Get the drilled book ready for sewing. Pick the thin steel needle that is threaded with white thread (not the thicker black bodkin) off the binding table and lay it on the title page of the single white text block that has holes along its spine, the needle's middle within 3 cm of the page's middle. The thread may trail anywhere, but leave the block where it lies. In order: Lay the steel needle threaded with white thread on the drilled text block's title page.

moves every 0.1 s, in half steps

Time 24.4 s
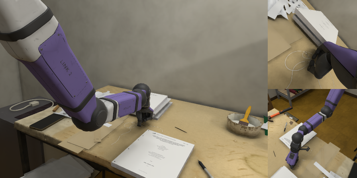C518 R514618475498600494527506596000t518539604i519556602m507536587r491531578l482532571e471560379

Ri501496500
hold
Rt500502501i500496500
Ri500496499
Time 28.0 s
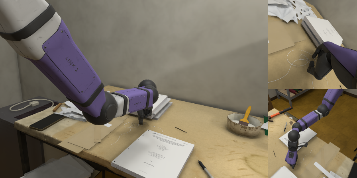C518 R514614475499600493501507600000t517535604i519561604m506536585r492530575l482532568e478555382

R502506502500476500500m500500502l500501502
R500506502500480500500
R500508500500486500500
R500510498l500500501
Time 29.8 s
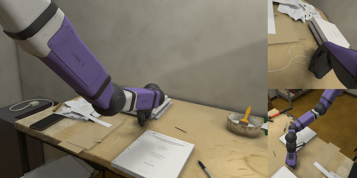C518 R514618475500600493485507599000t517540603i520554602m506536587r492531578l482532570e483550385

Ri500496500
Ri500496499
Rt501500500i500499499
Rt501505499i501497498m500499497r500500497l501499498
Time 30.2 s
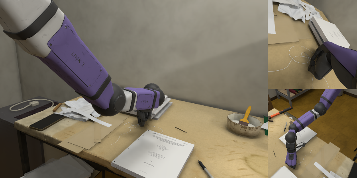C518 R514618475500600493485507599000t517539603i520551602m506536587r492531578l482532570e483550385

Rt501507497i501495496m500498496r500499496l502499496
Rt501507497i501494496m500498496r500499496
R498502500500512500500t501507497m501498496r500499496l502500496
R498502500500526500500m501498496r500499496l502499496
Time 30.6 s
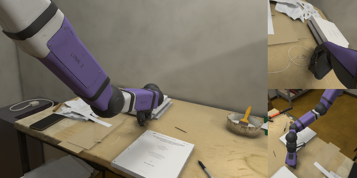C518 R514618475500600493491507599000t517541602i521550601m506534582r492530574l483531565e482551385

R498504498500536500500t501505498i500496497m501498496r500499496l501499496
R498504500500538500500t501503499i500497498m500499496r500499496l501499496
R498504498500538500500t501504499r500499496l500500498
R498504498500538498500t501504499i500497498m500500498
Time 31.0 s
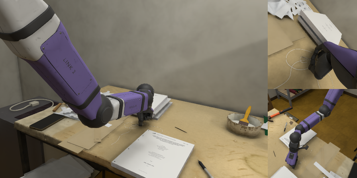C518 R514618475497600493519507598000t517541602i521550601m507532578r492529570l483530561e475557381

R498504498500538498500i500496498m500500497r499500497l500501499
R498504498498538500500t501505498
R499506496498540500500t502506497i501495497m500500497r500500497l501500498
R499506496498538498500m500500497r500500496
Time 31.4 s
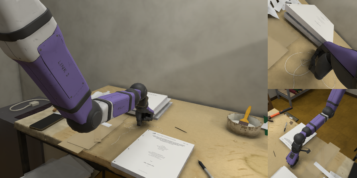C518 R514618475496600494546507588000t517541603i520550601m507532575r492529567l483531559e467561379

R497506495498526498500m500500497l501500498
R496506497500512500500m500500497r500500497
Ri501495497m500500497r500500497
hold
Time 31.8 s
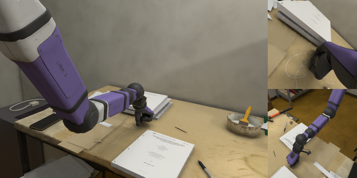C518 R514618475495600495554507584000t516541602i520550601m507532571r492529565l483531557e465561379

R498506498498500500500
hold
R498504498
R498498498
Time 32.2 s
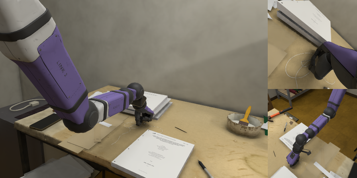C518 R514618475496600495554507584000t516541602i520550601m507532570r492529565l483531557e465561380

R498494498t502507497
R500492500
R502490502
R502490500
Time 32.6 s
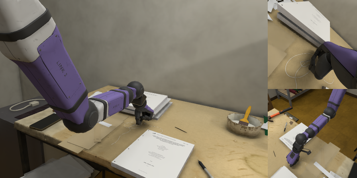C518 R514616475496600494554507584000t516541603i520550601m507532570r492529565l483531557e465561380

R500490498
R498488498i501496497
R498484502
R500482502
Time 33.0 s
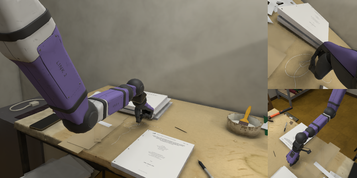C518 R514613475496600494554507584000t516541603i520551601m507532570r492529565l483531557e464561379

R500486502
hold
hold
R500500500
hold
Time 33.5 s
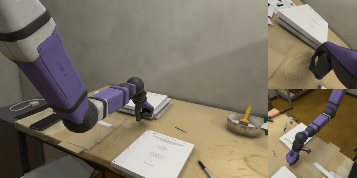C518 R514612475496600494554507584000t516541603i520551601m507532570r492529565l483531557e464561380

R500500500500496500500t502506497i501496497m500500501r499500499l500500501
R502500500500488500500t502501499i500501500m500501505r499500503l500500505
R504502501500478500500t501496502i499508502m500500510r499502510l500501511
R504502503500470500500t501493502i498510503m499503514r500501508l500501508
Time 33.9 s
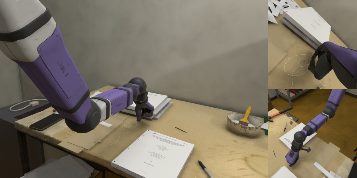C518 R514612475497600493543507590000t517539604i520555602m507533577r492529571l483531563e466561379

R501502504500466500500m499503511r500501505l500501506
R501504504500464500500r500501503
R502506502502464502500t500499499r500501503l500501502
R502506502502462502500t500500499m500501502l500501502
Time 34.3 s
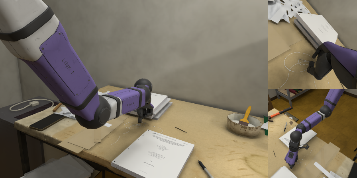C518 R515613476499600493518507598000t518535604i518561604m506536586r492531576l482532567e473558380

R502504502500462502500r500501502l500501504
R501502504500462500500
R502502502500464500500
R500504500500464502500
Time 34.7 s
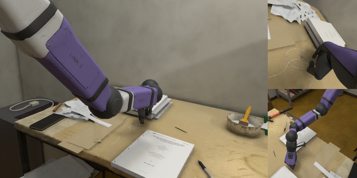C518 R515614476501600493490508599000t518535604i518561604m506536587r492532578l482532570e481552384

R500506502500464502500l500500501
R502504502500464500500
R502504500500466500500
R502502500500470502500
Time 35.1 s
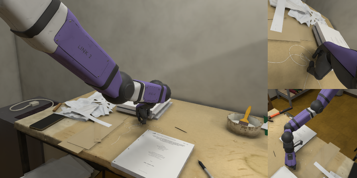C518 R515615477503600493464508593000t518535604i518561604m506536587r492532578l482532570e489543390

R500504502500476502500
R500506502500482500500
R498508500500488500500
R500510498
